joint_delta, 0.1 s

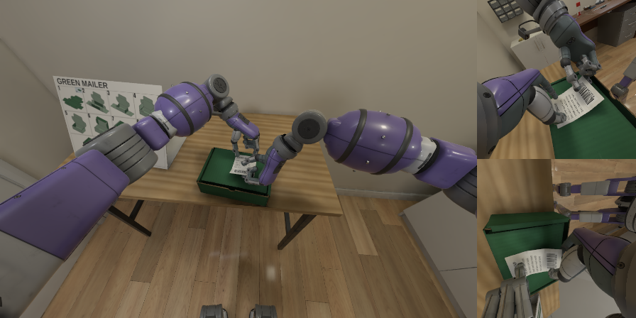R joints 92 46 -79 110 97 -62 -159, 454 -21 912, 41 76 -50, -74 -4 -67, 12, tips 15 28 124, 15 67 126, 6 43 74, -10 41 66. L joints 93 9 -62 51 98 -89 -62, 525 -22 903, -24 3 -97, 21 98 -2, 23, tips 15 -21 125, 15 -73 126, 7 -44 75, -10 -40 66. Torso joints 431. Base. Head 0 50. Camera 164 0 1309, 64 0 -76, 0 -100 0

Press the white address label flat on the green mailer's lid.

R499499500497500500498501t500501501i500499499m500500500r500500500 L495493499485495505487501t500500500i500500500m500500500r500500501 B500500500
